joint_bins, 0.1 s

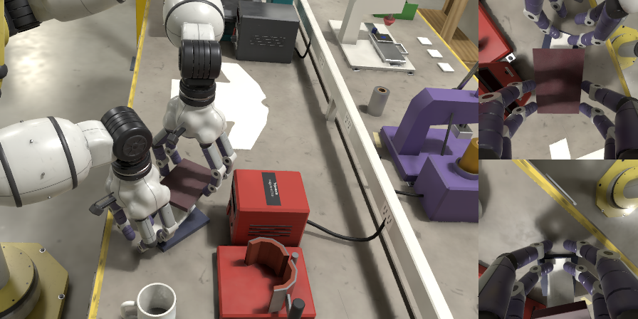R joints 95 6 -90 72 -84 85 78, 762 88 915, 3 12 -99, -98 21 0, 23, tips 30 -24 235, 29 24 235, -29 24 235, -29 -25 235. L joints 117 31 -114 86 -66 83 -126, 767 266 998, 0 0 -100, -99 -10 0, 103, tips 30 65 235, 29 -64 234, -29 -64 235, -29 65 235. Torso joints 566. Camera 1296 -502 1842, -35 68 -64, 83 54 12

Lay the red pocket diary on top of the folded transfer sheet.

128 128 128 128 128 128 128 29 128 128 128 128 128 128 128 128 128 128 128 128 127 128 128 127 128 128 126 112 128 128 128 128 128 128 128 128 128 128 128 128 128
